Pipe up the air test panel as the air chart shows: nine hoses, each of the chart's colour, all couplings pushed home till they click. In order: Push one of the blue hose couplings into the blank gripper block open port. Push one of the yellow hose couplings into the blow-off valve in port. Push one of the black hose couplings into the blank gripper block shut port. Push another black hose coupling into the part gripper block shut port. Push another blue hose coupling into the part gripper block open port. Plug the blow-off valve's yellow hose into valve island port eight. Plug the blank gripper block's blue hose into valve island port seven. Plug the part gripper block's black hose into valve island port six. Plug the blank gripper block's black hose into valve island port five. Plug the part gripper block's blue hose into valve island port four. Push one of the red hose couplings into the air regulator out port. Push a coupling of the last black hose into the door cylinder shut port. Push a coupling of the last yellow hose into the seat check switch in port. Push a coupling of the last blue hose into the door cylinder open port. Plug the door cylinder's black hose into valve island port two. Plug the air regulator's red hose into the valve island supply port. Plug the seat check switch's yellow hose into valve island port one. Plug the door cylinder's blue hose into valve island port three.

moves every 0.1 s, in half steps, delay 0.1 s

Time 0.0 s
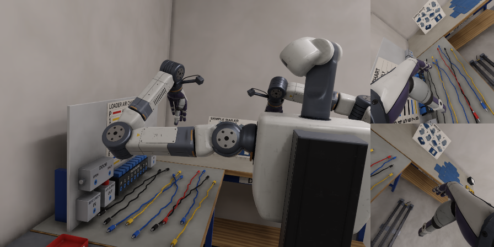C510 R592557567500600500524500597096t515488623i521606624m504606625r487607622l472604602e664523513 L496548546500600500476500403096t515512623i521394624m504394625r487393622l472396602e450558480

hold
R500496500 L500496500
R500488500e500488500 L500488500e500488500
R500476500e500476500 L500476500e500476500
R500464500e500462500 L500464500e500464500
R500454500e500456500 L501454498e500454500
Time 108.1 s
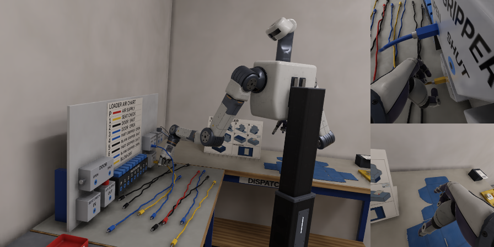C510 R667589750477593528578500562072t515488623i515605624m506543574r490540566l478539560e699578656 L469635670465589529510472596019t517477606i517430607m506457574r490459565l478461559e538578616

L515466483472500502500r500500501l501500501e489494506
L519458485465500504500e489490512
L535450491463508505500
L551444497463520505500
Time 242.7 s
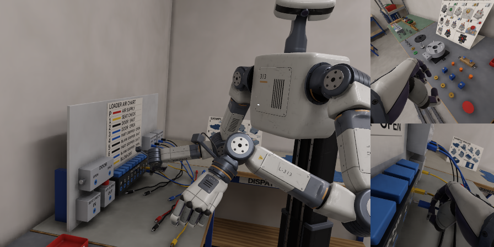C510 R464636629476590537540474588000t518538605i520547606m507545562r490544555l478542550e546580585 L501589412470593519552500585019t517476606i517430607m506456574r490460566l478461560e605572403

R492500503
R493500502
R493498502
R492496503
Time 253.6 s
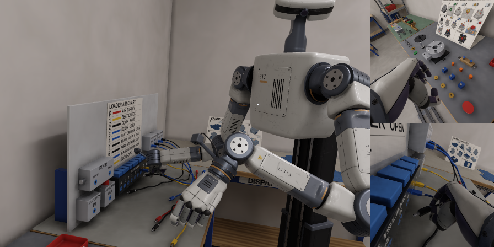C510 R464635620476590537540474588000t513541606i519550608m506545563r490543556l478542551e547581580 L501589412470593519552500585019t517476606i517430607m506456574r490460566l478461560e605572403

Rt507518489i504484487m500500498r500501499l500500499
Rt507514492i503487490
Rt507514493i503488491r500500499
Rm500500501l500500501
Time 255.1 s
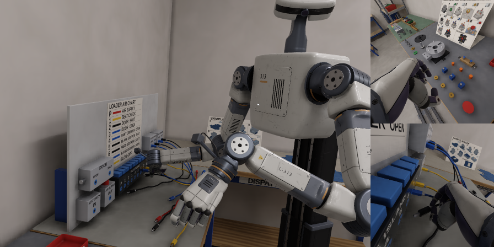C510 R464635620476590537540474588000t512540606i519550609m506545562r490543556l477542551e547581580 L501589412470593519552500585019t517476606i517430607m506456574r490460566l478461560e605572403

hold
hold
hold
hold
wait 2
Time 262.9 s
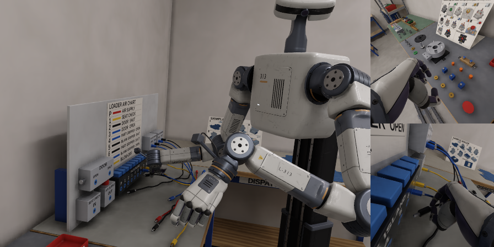C510 R464635620476590537540474588000t512540606i519550609m506545562r490543556l477542551e547581580 L501589412470593519552500585019t517476606i517430607m506456574r490460566l478461560e605572403

R509500481494466500500
R515500471492448501500t507515491i503487489l501499500e581494547
R518498465492438501500t507514492i503488490e589482562
R517498459492430501500t507515491i503487489
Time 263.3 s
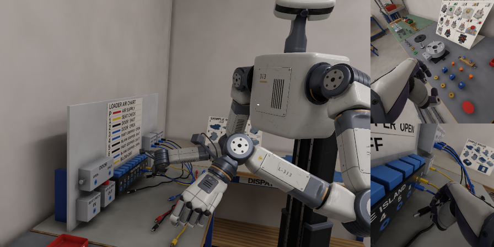C510 R465635615467591526516478596000t512540606i519550609m506545562r490543556l478542551e556581584 L501589412470593519552500585019t517476606i517430607m506456574r490460566l478461560e605572403

R514498459490428499500t508517490i504484487
R517500459490428496500t508520488i504482485
R520500459490430496500t509522486i505481483e552440583
R527502457490430496500t509524483i505479480e540430588
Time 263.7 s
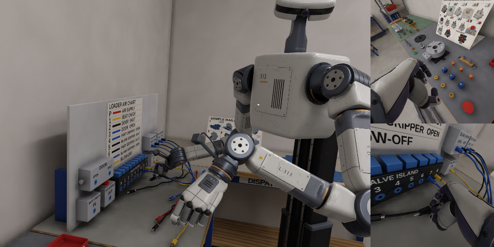C510 R469635606462592503469484594000t512540606i519551609m506545562r490543556l478541551e572574598 L501589412470593519552500585019t517476606i517430607m506456574r490460566l478461560e605572403

R533502457490428494500t510525481i506477478e525422589
R539504459491428492500e513416586
R541506459491428492500t509525481e494412583
R544508459491430489500e477410578
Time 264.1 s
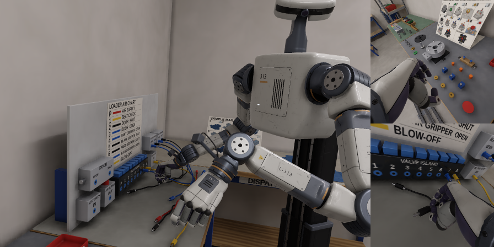C510 R476636597470593480428491569000t513541606i519551609m506545562r490543556l478541551e578560615 L501589412470593519552500585019t517476606i517430607m506456574r490460566l478461560e605572403

R543506458492432491500e459414568
R535504467494442492500e454426553
R525502477495456493500
R513502488498476496500
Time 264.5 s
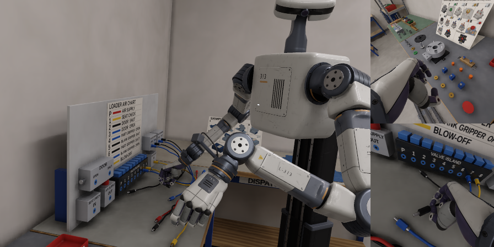C510 R484637588487593467406499533000t513541606i519551609m506545562r490543556l478541551e572544628 L501589412470593519552500585019t517476606i517430607m506456574r490460566l478461560e605572403

Rt508522485i505480482l500501500
Rt508518488i504483486m500500499r499501498l500501499
Rt507514492i503487490
Rt507513492r500501499
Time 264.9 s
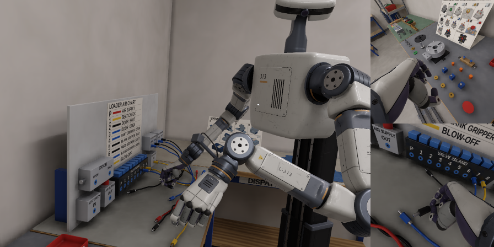C510 R485637587490593466404500526000t512540606i519551609m506545562r490544555l478542550e569540630 L501589412470593519552500585019t517476606i517430607m506456574r490460566l478461560e605572403

Ri503487490m500500501r500500501
Rl501500501
hold
hold
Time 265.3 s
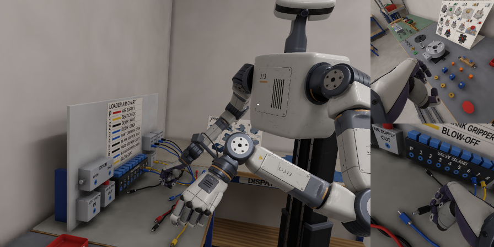C510 R485637587490593465404500526000t511540606i519552610m506545562r490544555l478542550e569540630 L501589412470593519552500585019t517476606i517430607m506456574r490460566l478461560e605572403

hold
R499500502500502500500
R493512502500514500500
R483524504500532500500
R476538506500550500500
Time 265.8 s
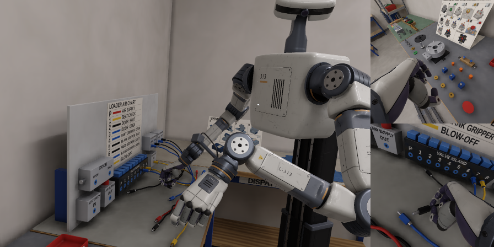C510 R485637588489593466404500530000t511540606i519552610m506545562r490544556l478542551e570542629 L501589412470593519552500585019t517476606i517430607m506456574r490460566l478461560e605572403

R472542505500560500500
R479534503500550500500
R486522501500532500500t509517491i504484488l500499500e507548456
R492510503t509516491i504485488
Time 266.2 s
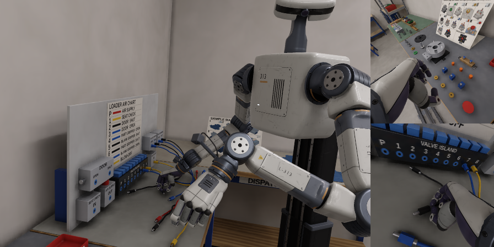C510 R479645589478593471421500561000t511540606i519551610m506545562r490544556l478542551e576559616 L501589412470593519552500585019t517476606i517430607m506456574r490460566l478461560e605572403

R496504502500504500500t508514493i503487490
hold
hold
hold
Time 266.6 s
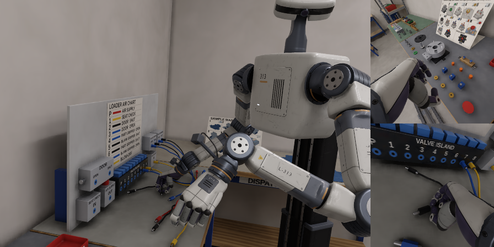C510 R478646589477593473425500566000t511540606i519551610m506545562r490544556l478542551e575561614 L501589412470593519552500585019t517476606i517430607m506456574r490460566l478461560e605572403

hold
hold
hold
hold
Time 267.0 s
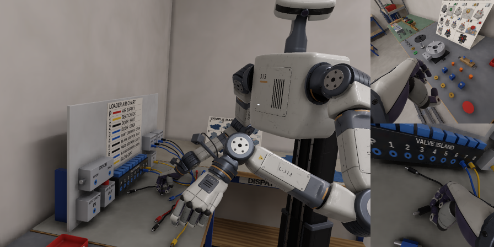C510 R478646589477593473424500566000t511540606i519551610m506545562r490544556l478542551e575561614 L501589412470593519552500585019t517476606i517430607m506456574r490460566l478461560e605572403

hold
Rt508512494i502489491m500500501r500499501l500500501
Rt507501498i500501495m500499505r500498503
Rt506489500i498514498m500497508r500499505l501498505
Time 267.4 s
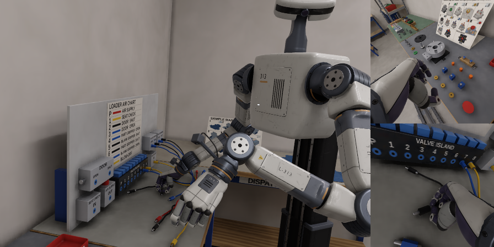C510 R478646589477593473424500566000t511540606i519552610m506545562r490543556l478542551e575561614 L501589412470593519552500585019t517476606i517430607m506456574r490460566l478461560e605572403

Rt506485500i497518498m500499507r500498505l501498507
Rt506483502i497518500m500501505r500499504
Rt501492501i499507500m500501505r500500502l501499504
Rr500500502l501500502
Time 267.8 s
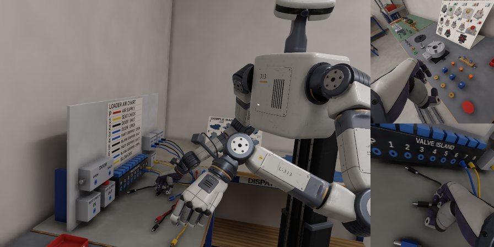C510 R478646589477593473424500566015t517526606i517569607m506544571r490541562l478539557e575561614 L501589412470593519552500585019t517476606i517430607m506456574r490460566l478461560e605572403

Rr500500502
R500494500497500495500r500500502
R500484500488500484500r500500502
R500476500479500476500
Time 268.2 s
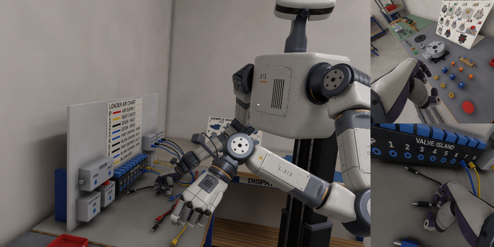C510 R479646589478593472425502566019t517523607i517571607m506544575r490541564l479539559e575560615 L501589412470593519552500585019t517476606i517430607m506456574r490460566l478461560e605572403

R501474498476500473500r500499501
R500476500488486484500
R499476504506462508500
R501484508517446526500
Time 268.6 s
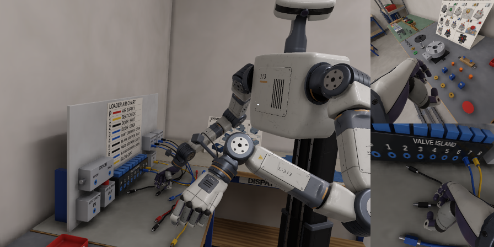C510 R479641589492591460425521562019t517523607i517571607m506544575r490540566l479539559e565549626 L501589412470593519552500585019t517476606i517430607m506456574r490460566l478461560e605572403

R505494507516442530500
R505500504510454522500
R500502503504476511500
hold
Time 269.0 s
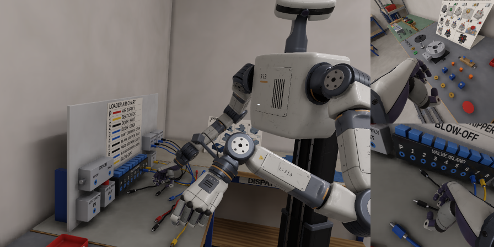C510 R480639590490594466405501532019t517523607i517571607m506544575r490540566l479539559e567544628 L501589412469593519552500585019t517476606i517430607m506456574r490460566l478461560e605572403

hold
hold
R495510493500506500500t501505500i501495501
R488520489500510500500
